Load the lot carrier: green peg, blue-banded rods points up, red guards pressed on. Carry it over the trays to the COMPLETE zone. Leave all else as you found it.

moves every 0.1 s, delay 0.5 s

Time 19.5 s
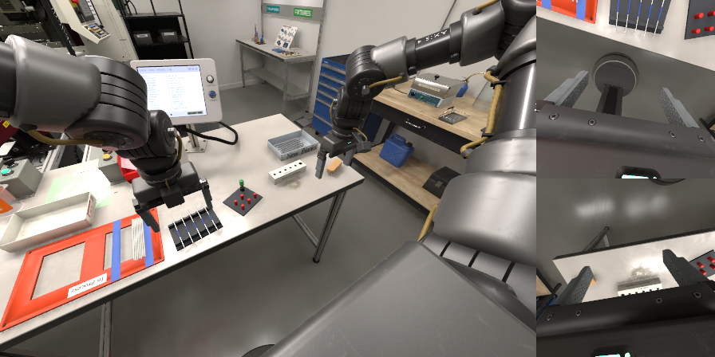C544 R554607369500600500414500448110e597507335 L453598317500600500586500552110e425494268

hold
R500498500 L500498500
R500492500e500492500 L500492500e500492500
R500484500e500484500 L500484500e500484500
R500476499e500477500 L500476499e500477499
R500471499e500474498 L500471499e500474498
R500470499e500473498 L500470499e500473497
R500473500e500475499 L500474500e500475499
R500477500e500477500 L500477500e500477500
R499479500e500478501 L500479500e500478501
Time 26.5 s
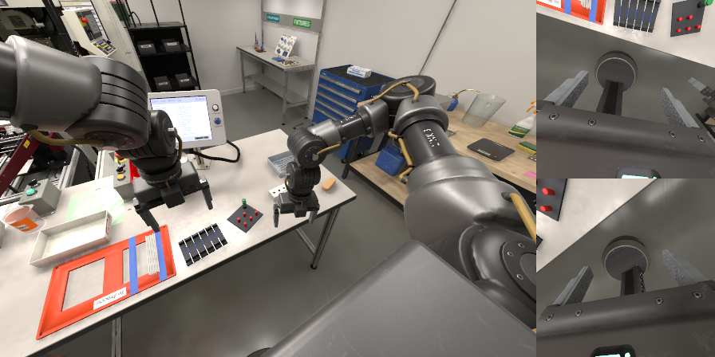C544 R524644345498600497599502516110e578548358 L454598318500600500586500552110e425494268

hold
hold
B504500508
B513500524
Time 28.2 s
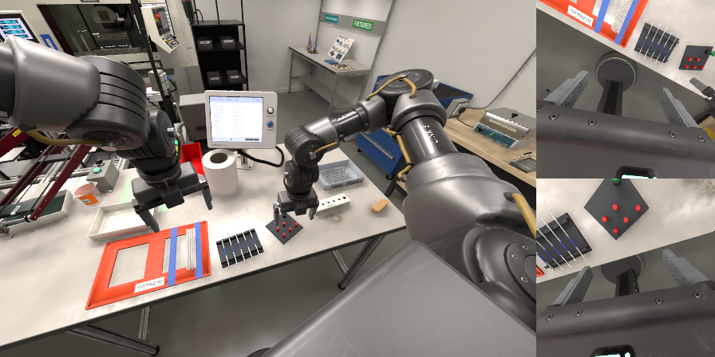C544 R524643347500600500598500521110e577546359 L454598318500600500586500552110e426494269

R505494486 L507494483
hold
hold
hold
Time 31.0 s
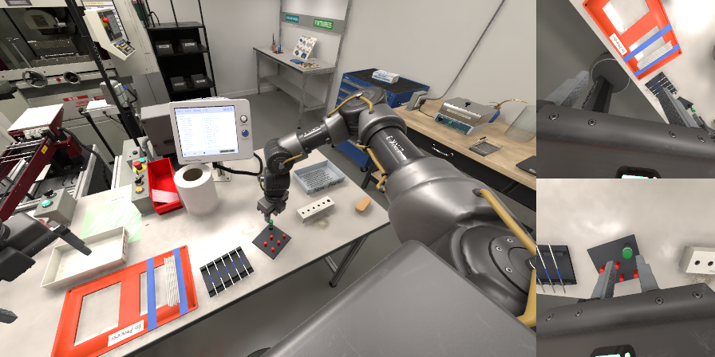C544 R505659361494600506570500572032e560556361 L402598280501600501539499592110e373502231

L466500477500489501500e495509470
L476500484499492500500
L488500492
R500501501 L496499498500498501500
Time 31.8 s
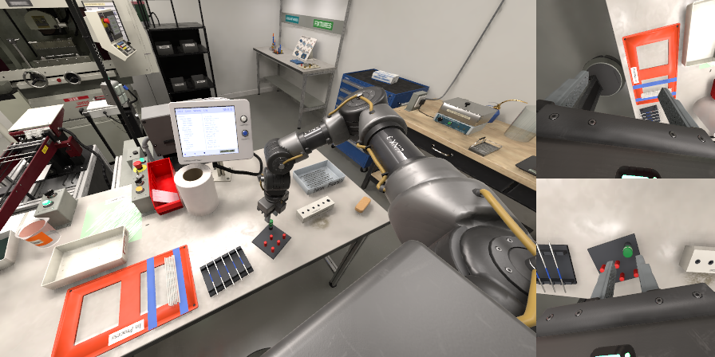C544 R505659361494600506570500572032e560556361 L370598257501600501501499600110e359514198

R499524503
R500531504
R500528504
R502520502 L500500500
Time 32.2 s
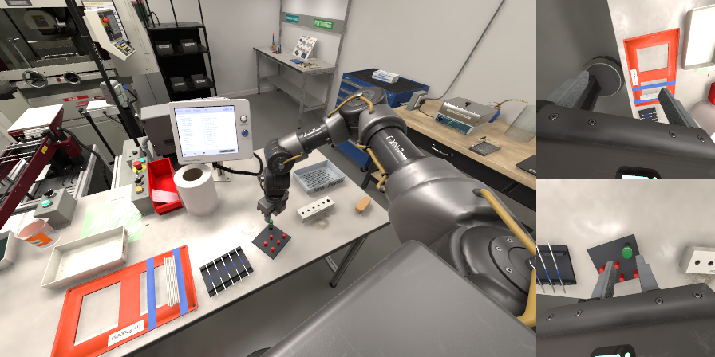C544 R505659361494600506570500572032e560556360 L368598256501600501498499600110e359514196

R501512499
R501505499
hold
hold
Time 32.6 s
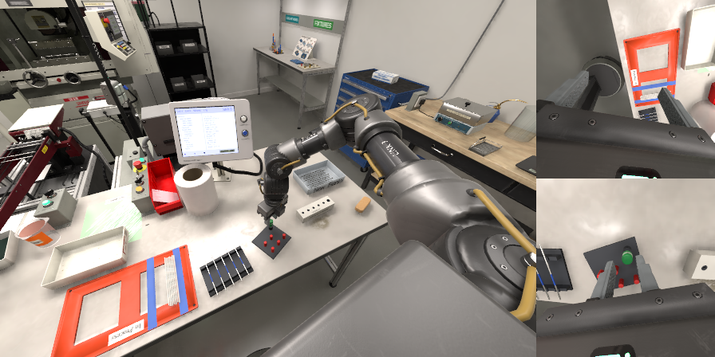C544 R505666362494600506570500572032e558561361 L368598256500600501498499600110e359514196

R500500500500501500468
hold
R500500500500500500500
hold
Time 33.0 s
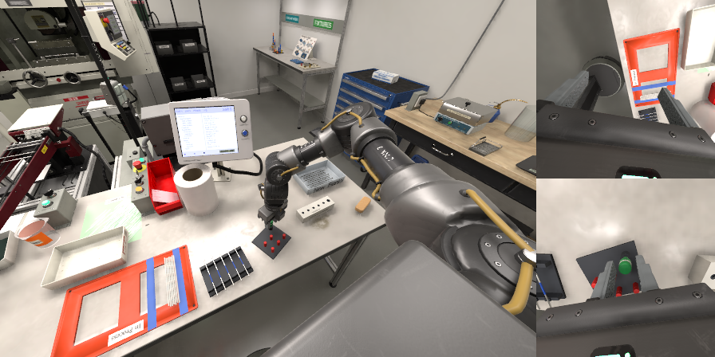C544 R505672362494600506570500572032e558565360 L368598256500600501498499600110e359514196

hold
hold
hold
hold
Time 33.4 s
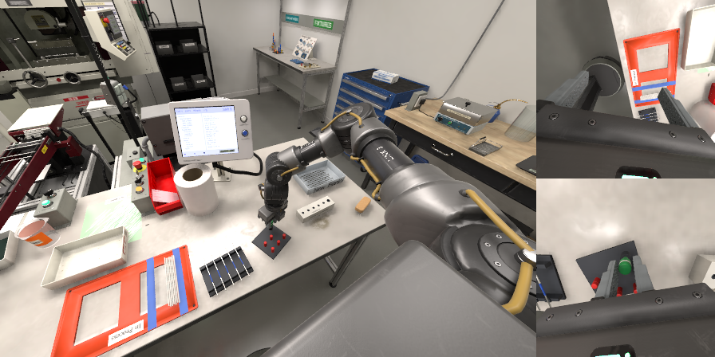C544 R505672362494600506570500571018e558565360 L368598256500600501498499600110e359514196

R500484500
R503469501
R515458507e521467501
R531459513
R546471521
R556486526499499500500
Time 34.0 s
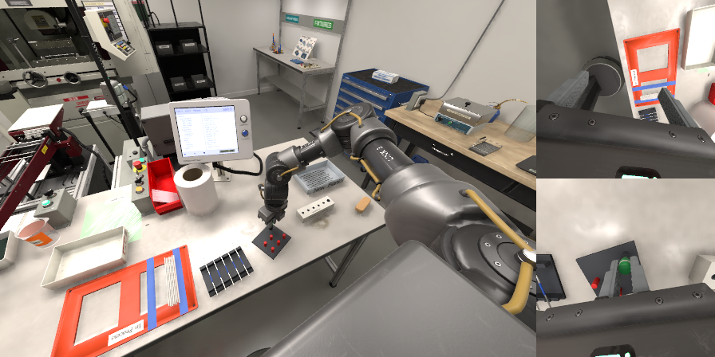C544 R505672362494600506570500571016e558565360 L368598256500600501498499600110e359514196

R561497530e556504487
R561501531500498500500
R561501531
R561500531
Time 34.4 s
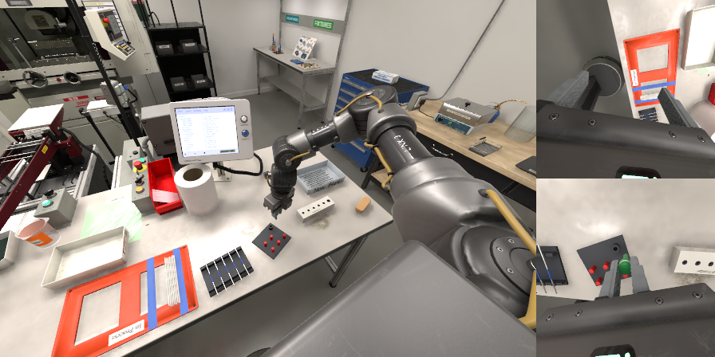C544 R513657366494600507570500571016e566555360 L368598256501600501498499600110e359514197

R560499529
R559501527500499499500e532506484 Le500500499
R552502524
R543504520
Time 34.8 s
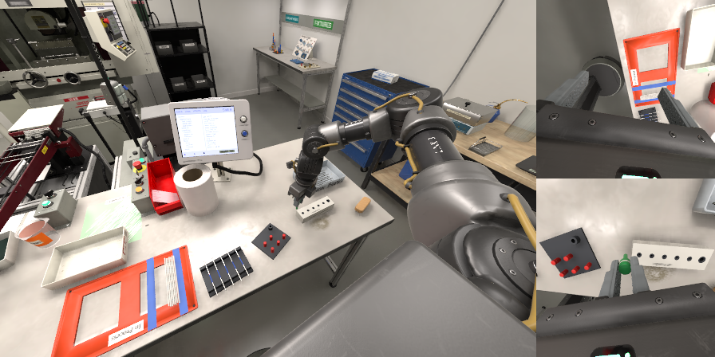C544 R535656377493600505569500573016e586554356 L368598256500600501498499600110e358514196

R532507515501499500500
R522510510
R512514505
R505516502
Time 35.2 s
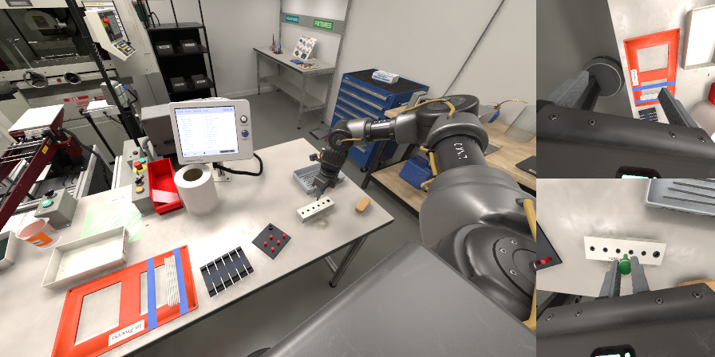C544 R558656388494600505568500574016e600555350 L368598256501600501498499600110e359514197

R500512501
hold
hold
R500500499
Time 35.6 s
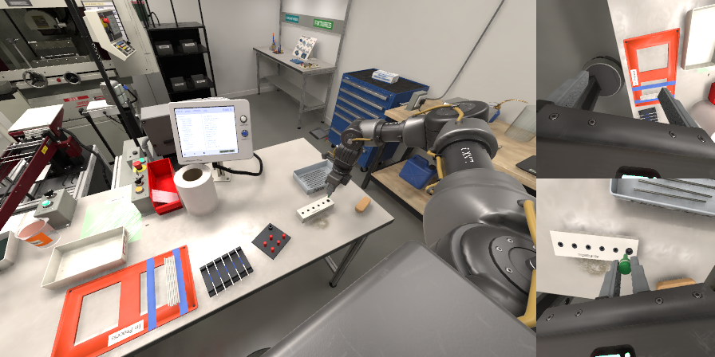C544 R569659393493600506567500574016e605557347 L368598256500600501498499600110e359514196

hold
R501501499
R502503500
R503505500
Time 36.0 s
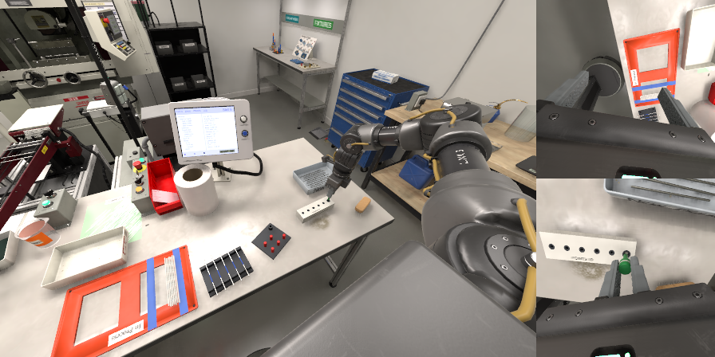C544 R570663394494600506567500574016e604560347 L368598256500600501498499600110e359514196

R502506500
R500506499
R499506499
R500506500
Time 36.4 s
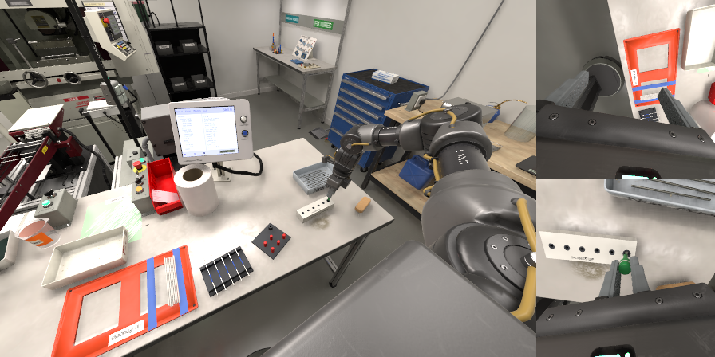C544 R570663393494600506567500574016e604560347 L368598256500600501498499600110e359514196

R500507499
R501509499
R501508499
R501506500
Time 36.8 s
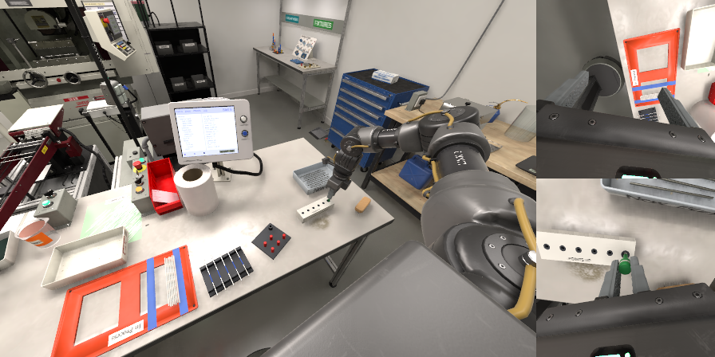C544 R570665393494600506567500574016e604561347 L368598256500600501498499600110e359514196

R500506500
R500506500
R500507500
R501506500
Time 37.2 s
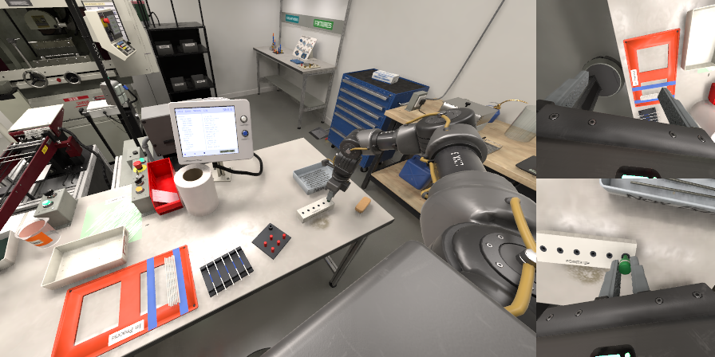C544 R570668393494600506567500574016e603562347 L368598256501600501498499600110e359514196

R500506500
R500505500
hold
hold
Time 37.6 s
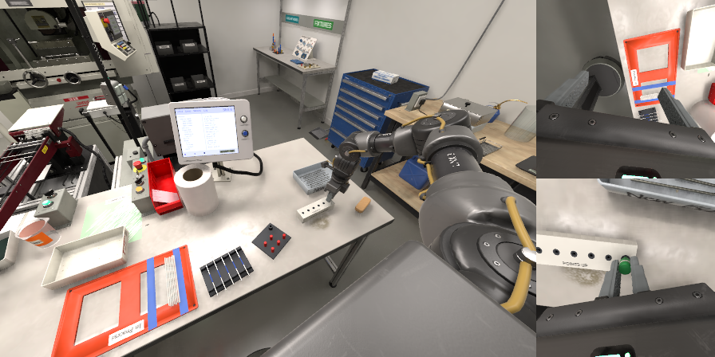C544 R570670394494600506567500574016e602563348 L368598256501600501498499600110e359514197

hold
R500501500500500500515
R500501500500500500514
hold
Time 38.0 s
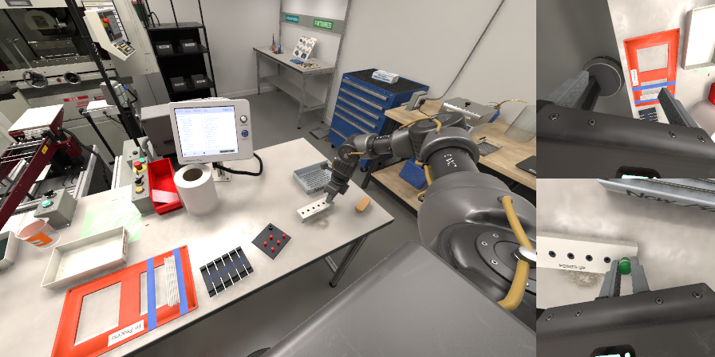C544 R570672394494600506567500574016e601565348 L368598256500600501498499600110e359514196

hold
R500500500
R500498500
R497486498
R491473496499501499500
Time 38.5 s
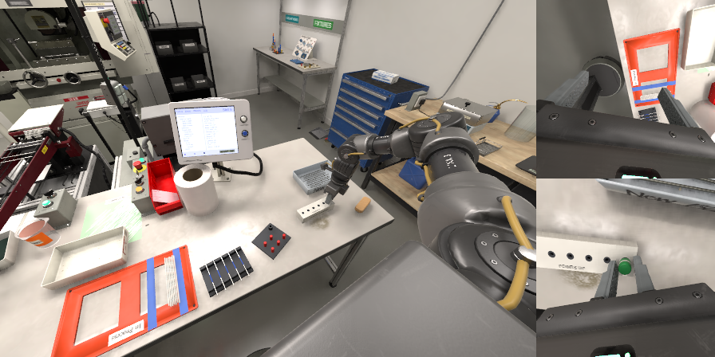C544 R570673394494600506567500574031e601565349 L368598256500600501498499600110e359514196

R474466489497504497500
R455467481494506494500
R441472475493507493500
R436478473492507492500
R436485468492506493500e447492521
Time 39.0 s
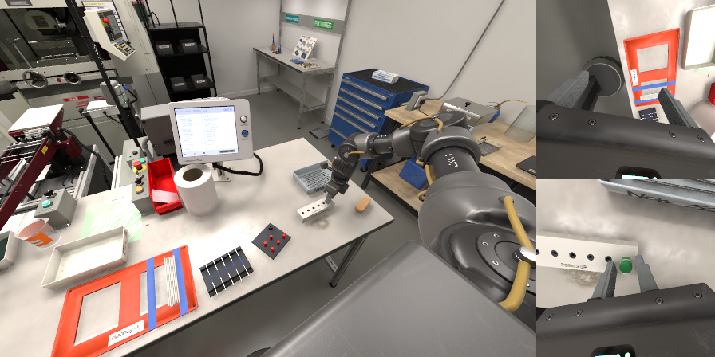C544 R570670393494600506567500574030e602564348 L368598256500600501498499600110e359514196

R437491465492506494500e444494518
R440496462493506494500
R440500459493505495500e442501511
R442503459494504495500e440500509
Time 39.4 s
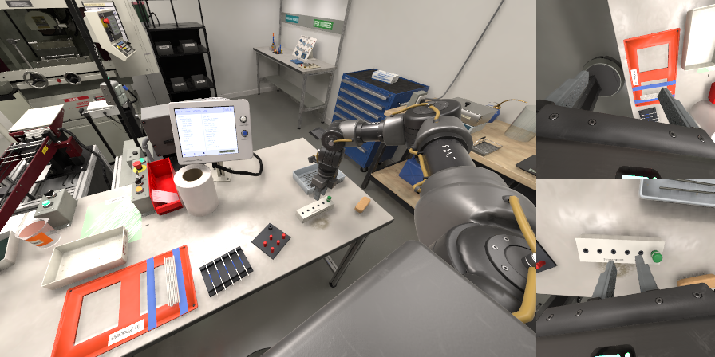C544 R553658386501600500572500569030e595559352 L368598256500600501498499600110e358514197

R441505458494504496492e440503505
R442507459494504496500e441508500
R443507459494504496500
R443508458494504496500e438508492
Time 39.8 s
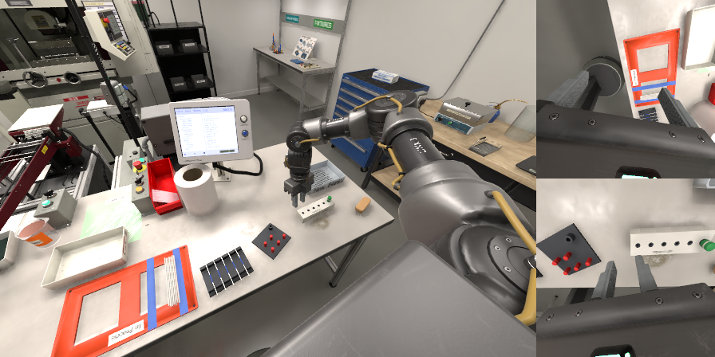C544 R530655373508599490578500563030e575557359 L368598256500600501498499600110e359514196

R444508459494504497500e440508489
R446508460495504497500e442510486
R449509461495503497493e448513482
R457511466496503498500
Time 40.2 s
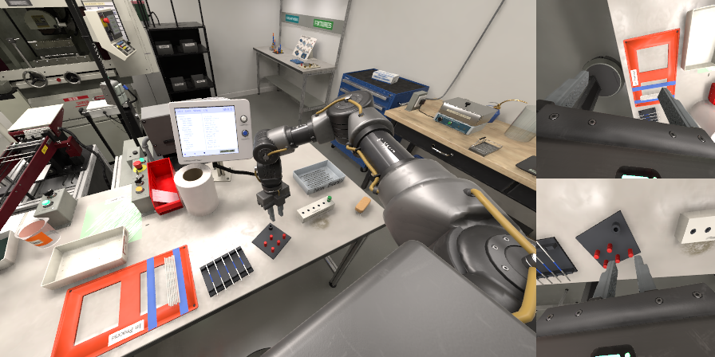C544 R508657357514597482581500559023e553558361 L368598256500600501498499600110e359514196

R466512473497502499500
R480515483498501499500
R492517493
R499513498
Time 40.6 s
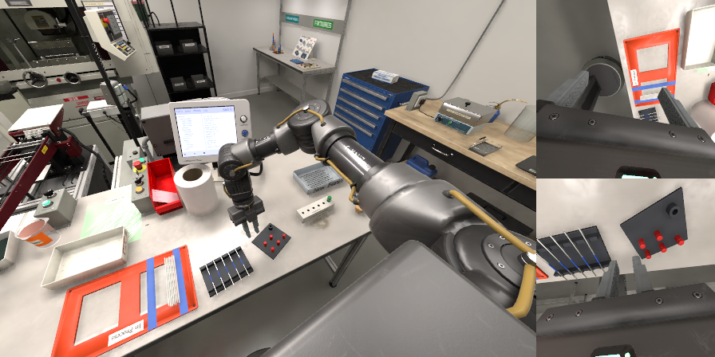C544 R486660342517595474584500554016e529562357 L368598256500600501498499600110e359514196

hold
hold
hold
R500511500
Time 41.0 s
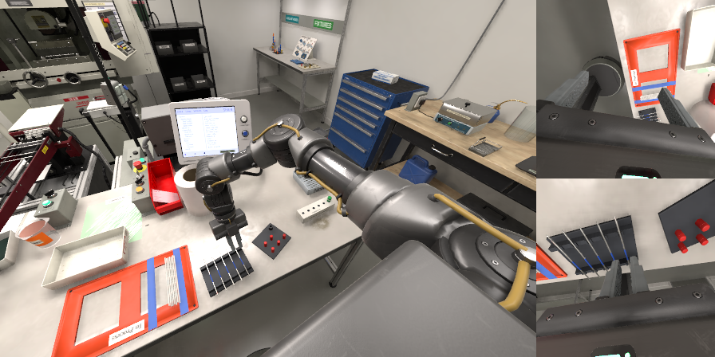C544 R475665333519594470585500553015e515567351 L368598256501600501498499600110e359514197

R501522500
R502528500
R501524501500499500500
R500517500
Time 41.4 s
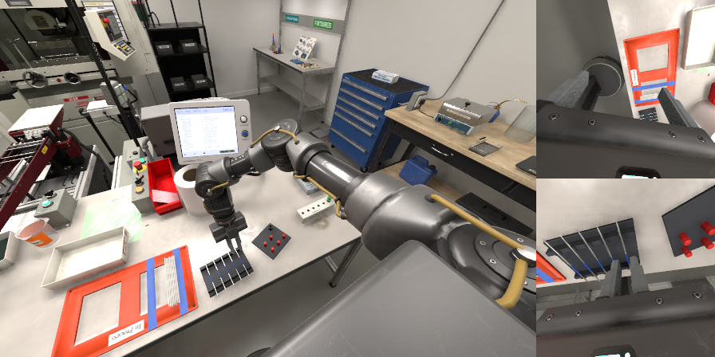C544 R475668332519594470585500553015e514570350 L368598256500600501498499600110e359514196

R499509499
R500504499
hold
hold
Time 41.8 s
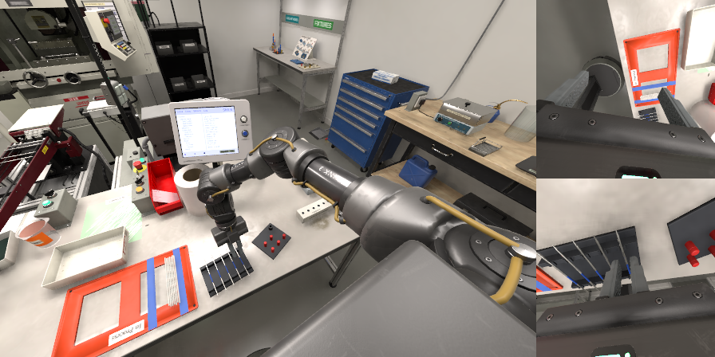C544 R475675332519593470585500553015e513574349 L368598256500600501498499600110e359514196

R501500501500500500484
hold
hold
hold
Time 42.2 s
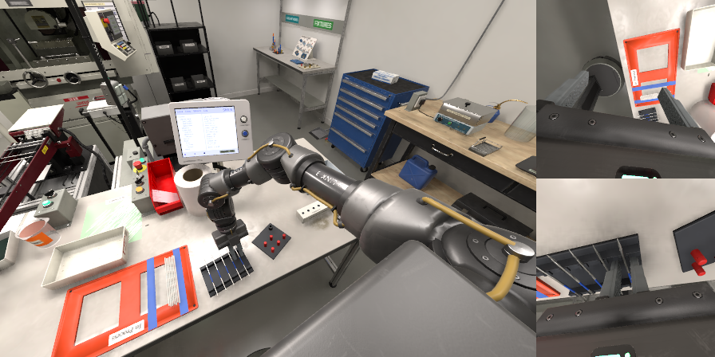C544 R475679332519593470585500553015e511578347 L368598256500600501498499600110e359514197

hold
hold
R500484500
R502469502501500501500
R515459513507498505500
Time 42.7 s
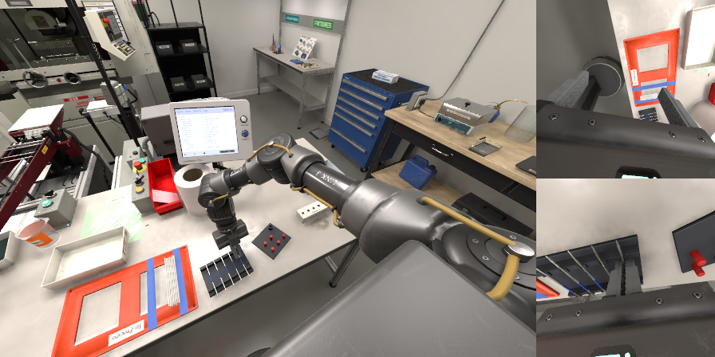C544 R475679332519593470585500553002e511578347 L368598256500600501498499600110e359514196

R531461526512495509500
R543469539517492512500e567462527
R548478546519491514500
R551484548521491516500
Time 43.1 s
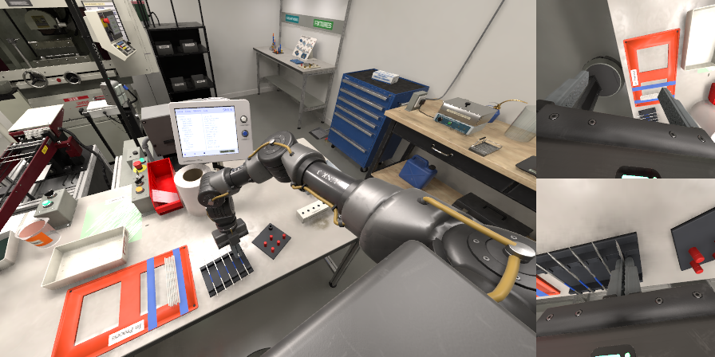C544 R475676332519594470585500553002e512577347 L368598256501600501498499600110e359514196

R551485548520491517500
R552485547520491518500
R551486545520491518500
R553486542520492520500
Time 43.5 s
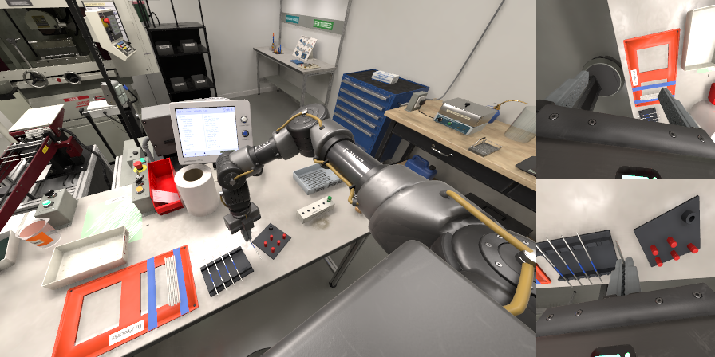C544 R487663343509599488580500559002e529564357 L368599256501600501498499600110e359515197

R554485538520492521500e615508460
R556484536520493522500
R557483533520494523500
R560482532520495524500
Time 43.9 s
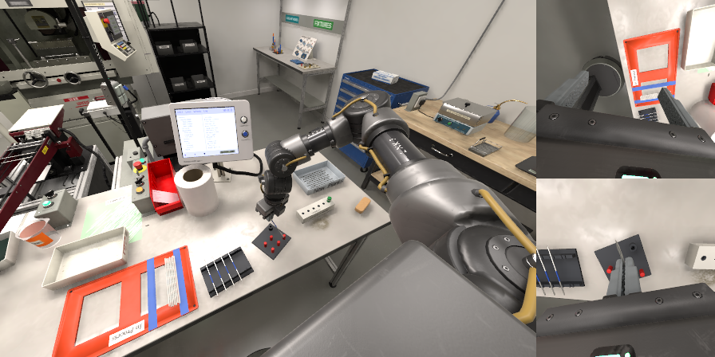C544 R506657361486598514573501569002e562558360 L368599256501600501498499600110e359515196

R561481530520495525500
R559482527520496524500
R555484523519497523500
R546490519516497519500
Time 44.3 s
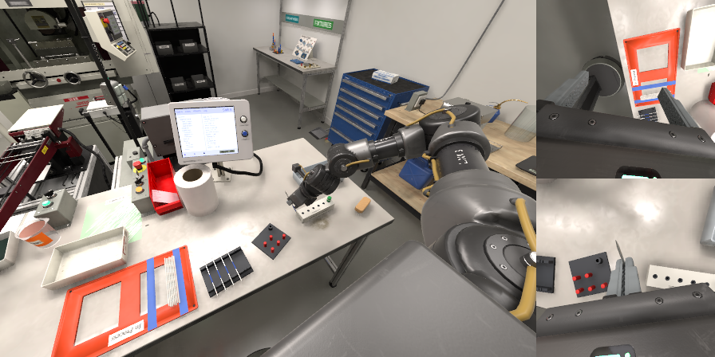C544 R525651375459585535565500576002e603560347 L368598256501600501498499600110e358514196

R537497514512497515500
R523507508507497510500
R512516504504498507500
R504521501
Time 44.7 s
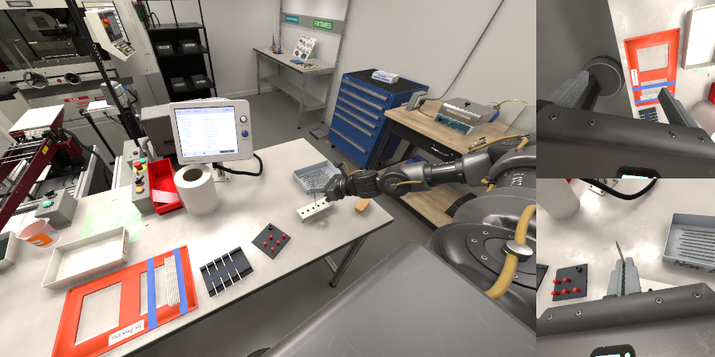C544 R548645387435557550561500579002e629563325 L368598256500600501498499600110e358514197

R500520500
R500513500
hold
hold
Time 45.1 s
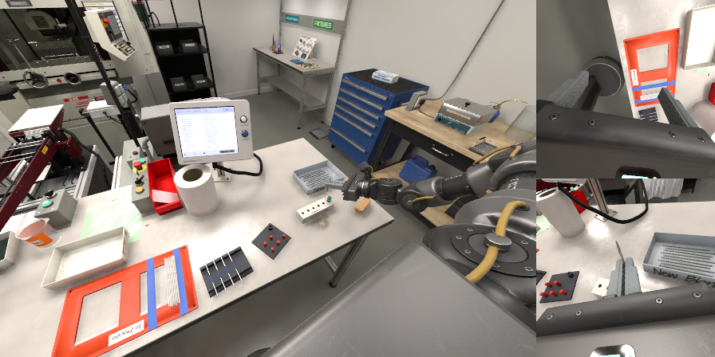C544 R562644391425537555559500581002e631564322 L368598256500600501498499600110e358514196

hold
R499501500
R499503501
R498505501
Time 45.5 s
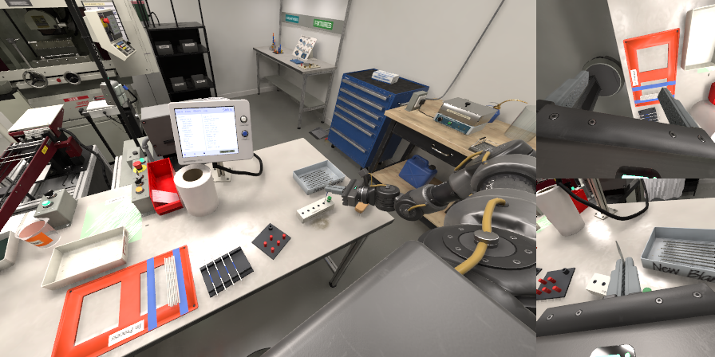C544 R562650391424535555558500581002e627570326 L368598256500600501498499600110e359514196

R499505501
R500506500
R500506500
R500506500
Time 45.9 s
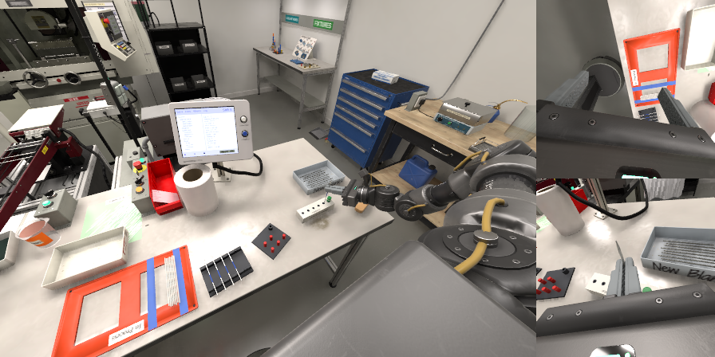C544 R562651391424535555558500581002e627570327 L368598256500600501498499600110e359514197

R500506500
R500506500
R500506500
R500506500
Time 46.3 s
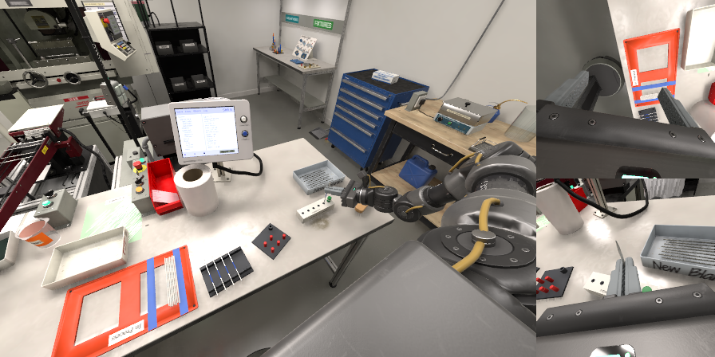C544 R562653392424535555558500581002e626572328 L368598256500600501498499600110e359514196

R500506500
R500506499
R500506500
R500506500
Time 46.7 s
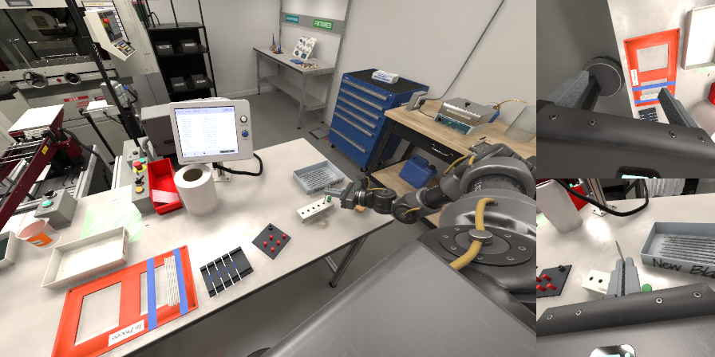C544 R562655392424535554558500581002e624574329 L368598256500600501498499600110e359514196

R500506500
R500504500
R500502500
hold
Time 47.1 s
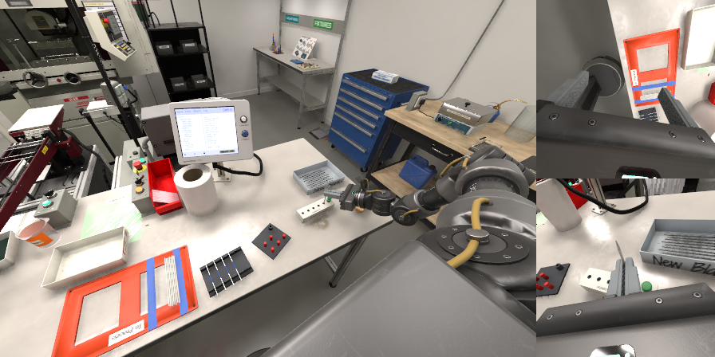C544 R562657392424535555558500581002e623575330 L368598256500600501498499600110e359514196

hold
R500502500500500500514
hold
hold
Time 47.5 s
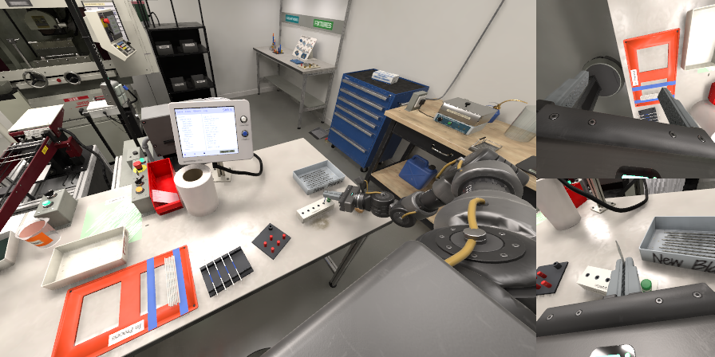C544 R562659392424535555558500581002e622577330 L368598256500600501498499600110e359514196

hold
R500500500
R502499498
R511496489499500498500e514492488
R516493480497501496500e521482483
R495490476493502490500
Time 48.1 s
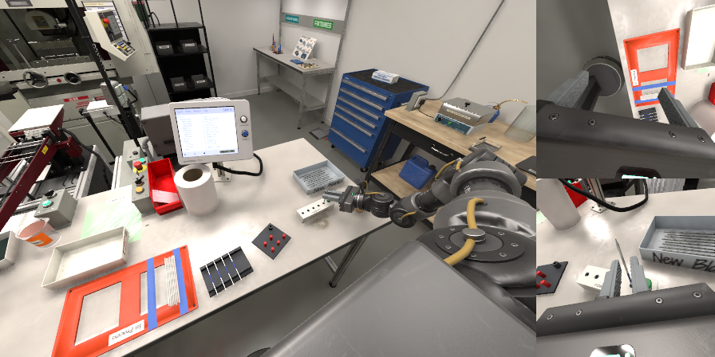C544 R562660392424535555558500581016e621578330 L368598256500600501498499600110e359514196

R463488477488503484500
R437489480484502480500
R430492481483502478500
R431494482482502478500
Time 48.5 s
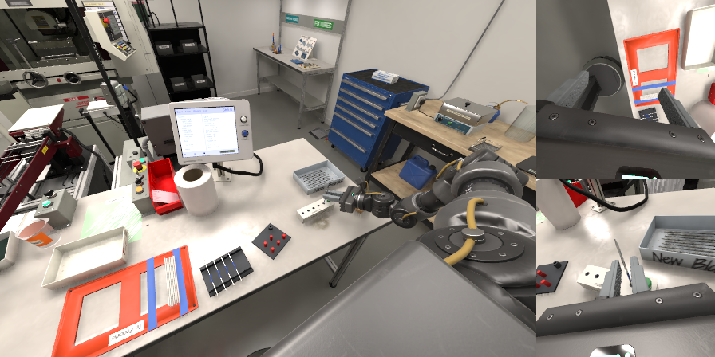C544 R563659391424536554558500581016e623577329 L368598256501600501498499600110e359514196

R433495480482503478500
R436498477482504478500e431495560
R436501472482505478500
R437503468481507478500
